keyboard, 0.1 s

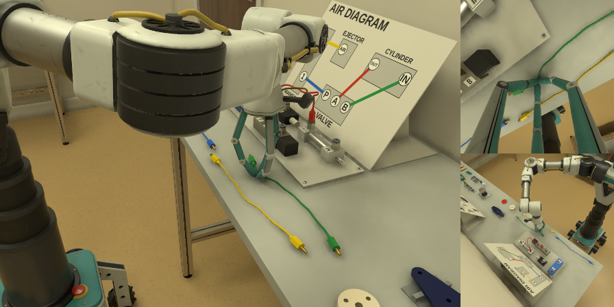R 61 481 708, 0 100 0, -68 0 -73, 2, tips 0 -4 200, 7 6 201, -8 5 200. Base. Camera 494, 0 52 85, 100 0 0

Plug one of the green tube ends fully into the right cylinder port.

> z2 thumb 0 -8 2 index 8 4 2 middle -8 4 3
